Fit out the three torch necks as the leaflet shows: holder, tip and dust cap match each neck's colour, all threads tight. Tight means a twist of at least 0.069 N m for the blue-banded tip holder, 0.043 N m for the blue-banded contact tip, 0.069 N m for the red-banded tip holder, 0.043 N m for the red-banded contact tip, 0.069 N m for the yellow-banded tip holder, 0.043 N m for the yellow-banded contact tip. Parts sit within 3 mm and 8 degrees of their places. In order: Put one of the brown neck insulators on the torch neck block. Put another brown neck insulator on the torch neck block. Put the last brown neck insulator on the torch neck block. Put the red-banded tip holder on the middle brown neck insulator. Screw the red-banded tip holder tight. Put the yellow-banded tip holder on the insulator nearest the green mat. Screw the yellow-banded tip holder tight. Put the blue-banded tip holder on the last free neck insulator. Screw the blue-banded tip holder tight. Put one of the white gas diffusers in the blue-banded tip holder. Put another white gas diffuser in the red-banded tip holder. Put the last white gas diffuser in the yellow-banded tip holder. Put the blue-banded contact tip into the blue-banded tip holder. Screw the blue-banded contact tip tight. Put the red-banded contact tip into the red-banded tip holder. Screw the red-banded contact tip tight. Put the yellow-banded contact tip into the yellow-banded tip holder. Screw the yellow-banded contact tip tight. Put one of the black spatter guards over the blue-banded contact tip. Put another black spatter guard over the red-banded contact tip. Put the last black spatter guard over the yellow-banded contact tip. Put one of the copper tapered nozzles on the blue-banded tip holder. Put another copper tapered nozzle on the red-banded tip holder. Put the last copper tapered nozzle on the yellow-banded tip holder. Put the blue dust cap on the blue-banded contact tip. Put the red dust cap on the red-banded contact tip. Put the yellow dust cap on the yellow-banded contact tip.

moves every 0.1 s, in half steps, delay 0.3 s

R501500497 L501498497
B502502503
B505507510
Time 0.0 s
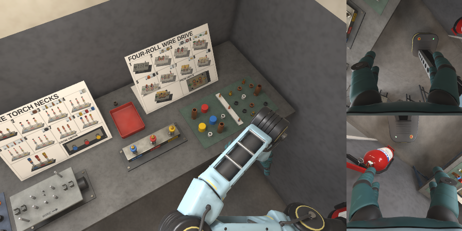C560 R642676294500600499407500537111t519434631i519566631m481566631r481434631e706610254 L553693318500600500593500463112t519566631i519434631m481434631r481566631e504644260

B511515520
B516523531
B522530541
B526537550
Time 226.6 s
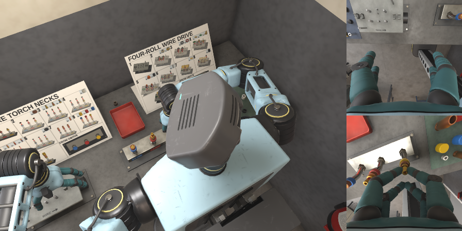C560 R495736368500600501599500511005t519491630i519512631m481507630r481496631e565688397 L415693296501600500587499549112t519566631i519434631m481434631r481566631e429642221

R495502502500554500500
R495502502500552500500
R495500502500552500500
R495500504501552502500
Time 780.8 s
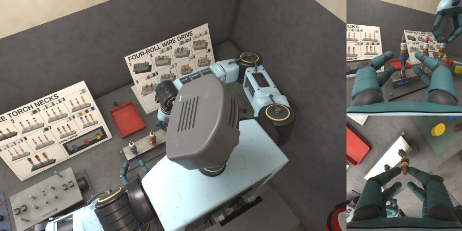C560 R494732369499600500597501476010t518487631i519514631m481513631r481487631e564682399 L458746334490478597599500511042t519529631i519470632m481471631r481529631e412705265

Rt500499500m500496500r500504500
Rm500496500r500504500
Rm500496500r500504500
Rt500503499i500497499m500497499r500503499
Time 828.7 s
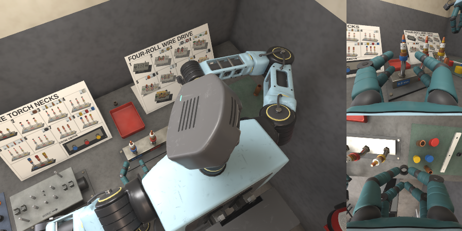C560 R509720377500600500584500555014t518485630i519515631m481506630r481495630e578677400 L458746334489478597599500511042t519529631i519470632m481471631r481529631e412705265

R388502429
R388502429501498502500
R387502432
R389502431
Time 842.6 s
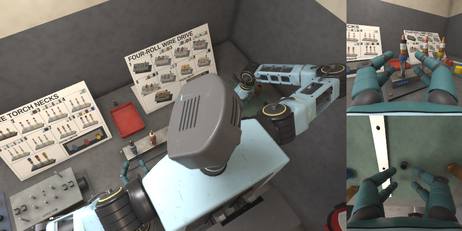C560 R576767418500600500585500552030t518477631i519523631m481523631r481477631e624671374 L458746334490478597599500511042t519529631i519470632m481471631r481529631e412705265

R501512497
R501512497
R501512497
R501510497
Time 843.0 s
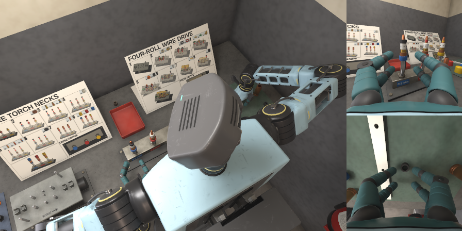C560 R576770418500600500585500552030t518477631i519523631m481523631r481477631e623672375 L458746334490478597599500511042t519529631i519470632m481471631r481529631e412705265

R499510498
R499508498
hold
hold
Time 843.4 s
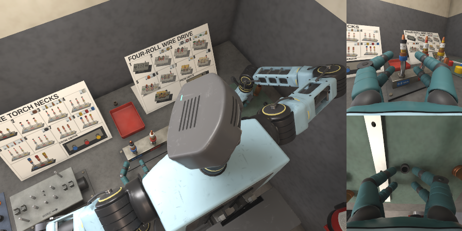C560 R576771418500600500585500552030t518477631i519523631m481523631r481477631e623673375 L458746334490478597599500511042t519529631i519470632m481471631r481529631e412705265

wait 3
Rt500504500i500496500m500495500r500505500
hold
Rt500504500i500496500m500495500
Rt500504500i500496500m500495500r500505500
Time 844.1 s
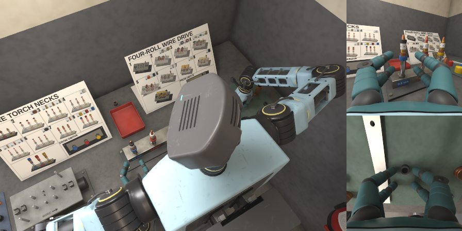C560 R576772418500600500585500552026t518479631i519522631m481522631r481479631e623673376 L458746334490478597599500511042t519529631i519470632m481471631r481529631e412705265

Rt500504500i500496500m500495500r500504500
Rt500504500i500496500m500495500r500504500
Rt500504500i500496500m500495500r500504500
Rt500499500i500501500m500495500r500504500
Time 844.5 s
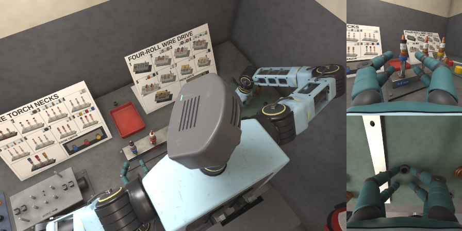C560 R576772418500600500585500552018t518483631i519518631m481517631r481483631e623673376 L458746334490478597599500511042t519529631i519470632m481471631r481529631e412705265

Rm500495500r500504500
Rm500495500r500504500
Rm500495500r500504500
Rm500495500r500504500
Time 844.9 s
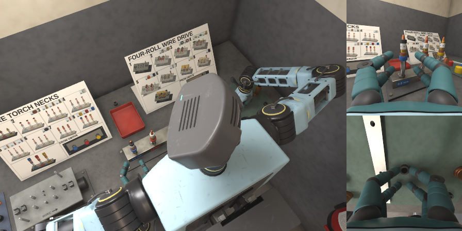C560 R576772418500600500585500552018t518483631i519518631m481511631r481488631e623673376 L458746334490478597599500511042t519529631i519470632m481471631r481529631e412705265

Rm500496500r500504500
Rr500504500
Rt500502499i500496499m500497498r500503499
Rt500506498i500491497m500491495r500508496
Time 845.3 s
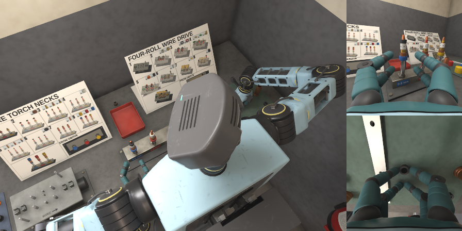C560 R576772418500600500585500552019t518483631i519518631m481506631r481492631e623673376 L458746334490478597599500511042t519529631i519470632m481471631r481529631e412705265

Rt500504500i500495500m500498499r500504499
Rt500501500i500498500m500497499
Rt500504499i500493498m500491497r500509497
Rt500507497i500487495m500486493r500514493
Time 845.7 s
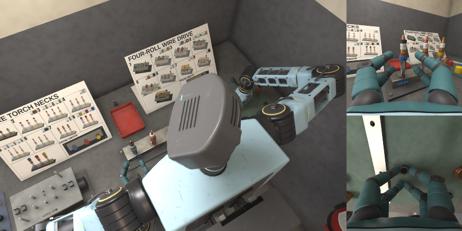C560 R576772418500600500585500552016t518484631i519517631m481506631r481493631e623673376 L458746334490478597599500511042t519529631i519470632m481471631r481529631e412705265

Rt500508496i500486494m500485492r500515492
R499494498t500509496i500485494m500484492r500516492
R499486498t500508497
R498470496i500486495
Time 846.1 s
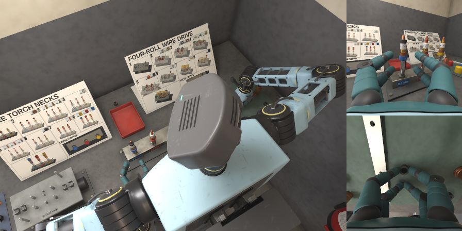C560 R576772418500600500585500552014t518485630i519516631m481505631r481494631e623673376 L458746334490478597599500511042t519529631i519470632m481471631r481529631e412705265

R498454496
R498432496
R497416499
R494398496
